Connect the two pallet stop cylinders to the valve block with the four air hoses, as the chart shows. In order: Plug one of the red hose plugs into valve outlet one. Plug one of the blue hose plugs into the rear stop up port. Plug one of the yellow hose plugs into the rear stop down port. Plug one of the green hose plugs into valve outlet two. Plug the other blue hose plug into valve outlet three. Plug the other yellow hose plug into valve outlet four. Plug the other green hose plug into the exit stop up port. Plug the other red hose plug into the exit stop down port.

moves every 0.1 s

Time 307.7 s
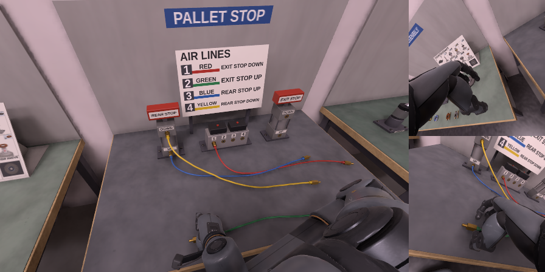C542 R497649303480598502502499600016t517524608i526569609m506544575r487540567e591593302 L369579272500600500549500413038t517491623i527416625m506456575r487460567e410504170 E472542

R501510499
R500510500
R500509500
R500507500500501500500e498500501
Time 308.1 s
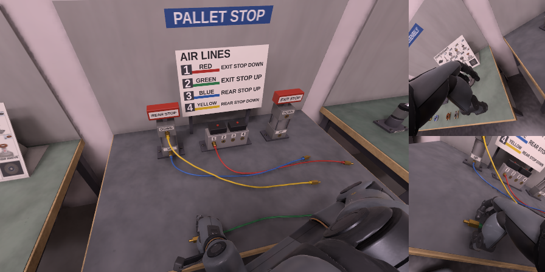C542 R497653302480598502502499600015t517524607i526569609m506544575r487540567e591594301 L369579272500600500549500413038t517491623i527416625m506456575r487460567e410504170 E472542

R501506500t501500500
Ri500499500
hold
R500505501
hold
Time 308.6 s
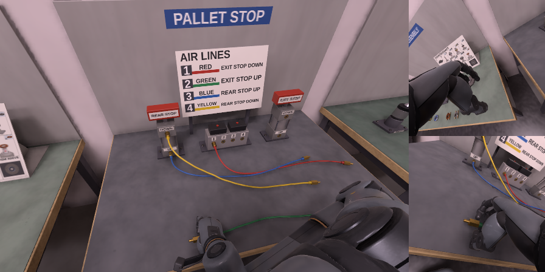C542 R497654303480598502503499600014t517525606i526568609m506544575r487540567e590594302 L369579272500600500549500413038t517491623i527416625m506456575r487460567e410504170 E472542

Rt500504501i500495500
hold
hold
Ri500496500
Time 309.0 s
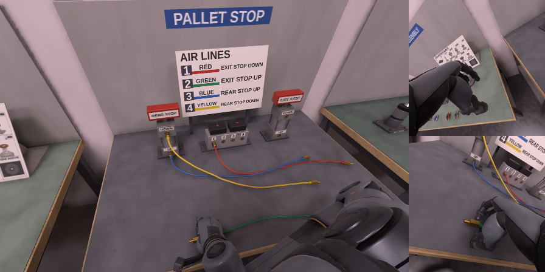C542 R497654302480598502503499600010t517527606i525563608m506544575r487540567e590594302 L369579273500600500549500413038t517491623i527416625m506456575r487460567e410504170 E472542

Ri500496501
Rt500502502i500496501
Rt500503502i500496501
Rt500499501i500499500
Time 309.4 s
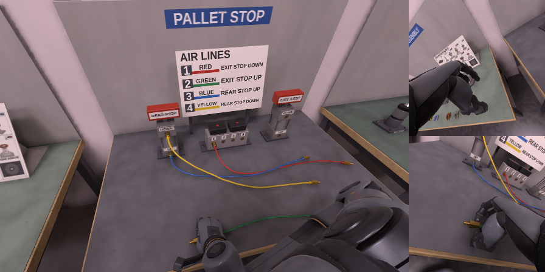C542 R497654303480598502503499600006t517528607i525559609m506544575r487540567e590594302 L369579273500600500549500413038t517491623i527416625m506456575r487460567e410504170 E472542

Rt500502500i500498498m500500499r500500499
Rt501506498i500494496m500500497r500500497
Rt501512497i499489494
Rt501513496i499487493m500500497r500500497
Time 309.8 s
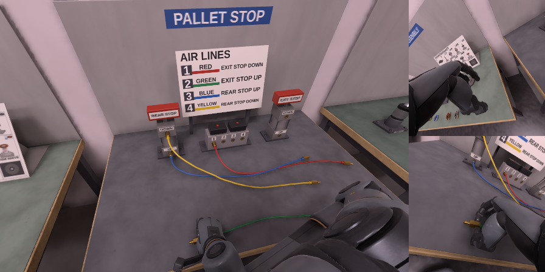C542 R497654302480598502503499600004t518530605i525558608m506544572r487540564e590594302 L369579273500600500549500413038t517491623i527416625m506456575r487460567e410504170 E472542

Rt501513496i499487493m500500497r500500497
Rm500500497r500500497
Rt502513496i499488494m500500497r500500497
Rm500500497r500500497
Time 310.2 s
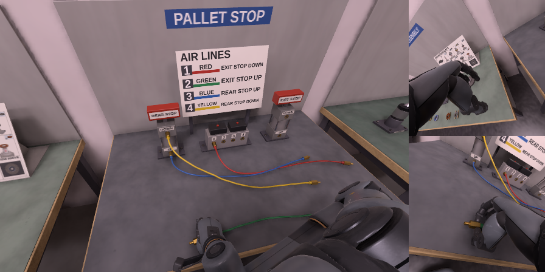C542 R497654302480598502503499600003t517531606i525557607m506544569r487540560e590594302 L369579273500600500549500413038t517491623i527416625m506456575r487460567e410504170 E472542

hold
Rm500500497r500501498
hold
R502504502
R502503502m500501498r500501499
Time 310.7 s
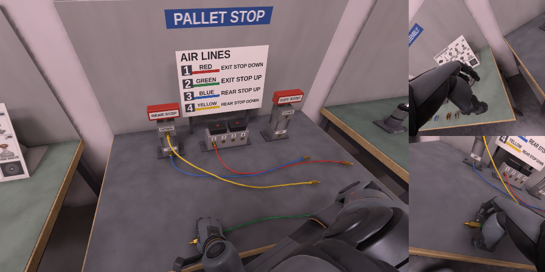C542 R497654303480598502503499600003t517531606i525557607m506544565r487541558e590594302 L369579273500600500549500413038t517491623i527416625m506456575r487460567e410504170 E472542

R502502502
R501500502
R501498501t503514494i499489495r500501499
R500495501
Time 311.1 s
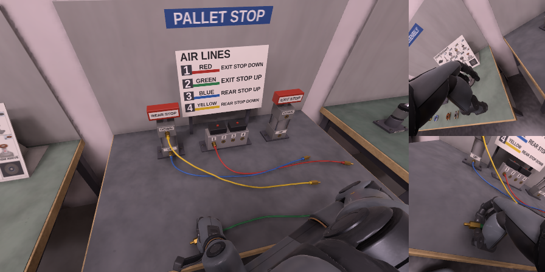C542 R497653303481598502503499600003t516531607i525557607m506545564r487542557e590594301 L369579272500600500549500413038t517491623i527416625m506456575r487460567e410504170 E472542

R500493500t504510495i500493497m500500499r500501499
R500494500t503506497i500497499
R500496500
R501496502
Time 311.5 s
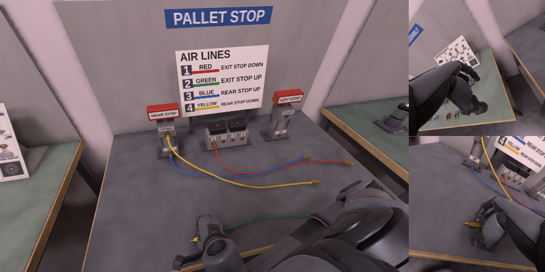C542 R497651303481598502503499600004t516531607i525558608m506545563r486543556e591594301 L369579272500600500549500413038t517491623i527416625m506456575r487460567e410504170 E472542

R503496503500500499500
R505494504500501498500
R506492506501502498500
R505490508501502498500e505501494
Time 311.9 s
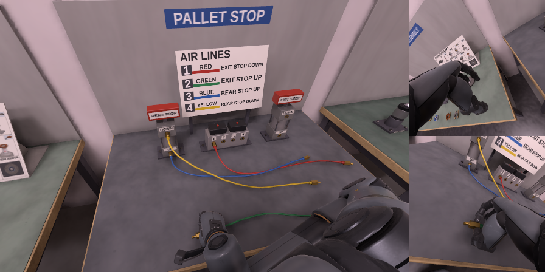C542 R500648305483598503505498600004t517531607i525558608m506545563r486543556e592592302 L369579272500600500549500413038t517491623i527416625m506456575r487460567e410504170 E472542

R505490510501502498500e510513473
R508490511501502497500e512523453
R511489512501503496500i499495498e509526443
R512487515501505497500t503508496i500493497e500529434
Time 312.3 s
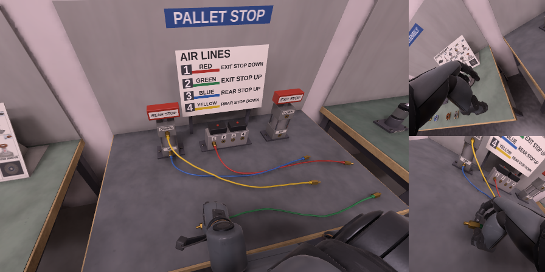C542 R503642310488599504508497600004t517531607i525558608m506545563r486543556e596599285 L369579272500600500549500413038t517491623i527416625m506456575r487460567e410504170 E472542

R513485519500507498500t503510495i500492496e488532425
R516485523498509499500t503511495i499491496e476530428
R519485526498511499500t503513494i499490495e469525447
R520485529498512499500t503514494i499488494e468521472
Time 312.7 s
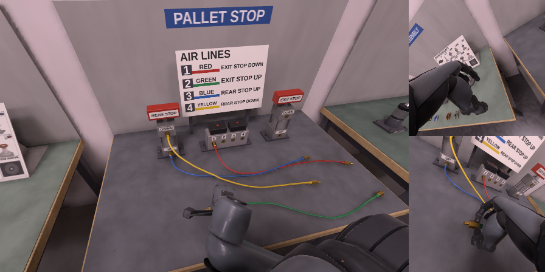C542 R511636321489599502522501597003t517531606i525557608m506545563r486543556e588612257 L369579272500600500549500413038t517491623i527416625m506456575r487460567e410504170 E472542

R520484532497512499500e465520489
R520484533496512500500t504515493i499487493e459520498
R519486533496513500500e454520504
R516489532497513499500e457516513
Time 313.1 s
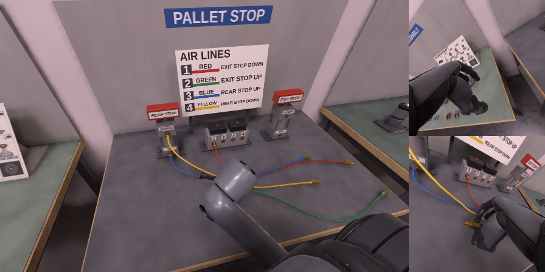C542 R519629334489599497540507591002t516532606i525557608m506545563r486543556e570620254 L369579272500600500549500413038t517491623i527416625m506456575r487460567e410504170 E472542

R512493529497513499500
R510497526497513500500
R509500523497514500500
R509501521498514501500t504514494i499489495
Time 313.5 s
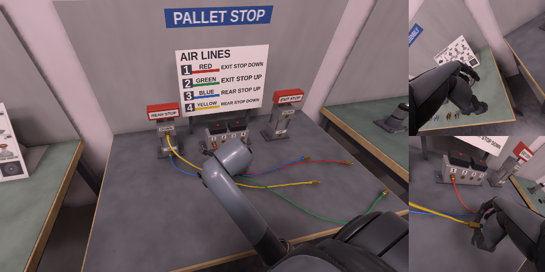C542 R524629345488599494558512581002t516532606i525557608m506545563r486543556e559624264 L369579272500600500549500413038t517491623i527416625m506456575r487460567e410504170 E472542

R508502520498514501500t503512495i499490496
R508502519498515501500t503508497i499494498
R508501519498515501500
R507501519498515501500t503507497e477499515
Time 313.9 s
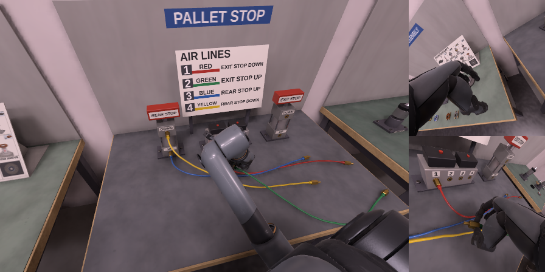C542 R527629353484599494574516565003t517532607i525557609m506545563r486543556e551624271 L369579272500600500549500413038t517491623i527416625m506456575r487460567e410504170 E472542

R505502518498515501500t503508496e468499512
R503503518498514501500e465498511
R502504518498514501500t503510496i499491496e469496512
R502504518498514501500t503511495i499490495e473493514
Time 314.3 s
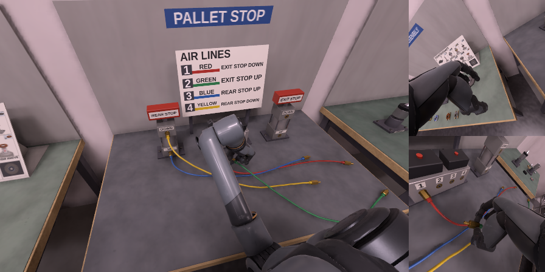C542 R528631361480598494586520547003t517532607i525557609m506545563r486543556e537623277 L369579272500600500549500413038t517491623i527416625m506456575r487460567e410504170 E472542

R501504518498514501500t503513494i499489494e475492516
R500504519498515501500t503512494e477491518
R499505520499515501500t503513494
R497506519499514500500t504514493i499488493
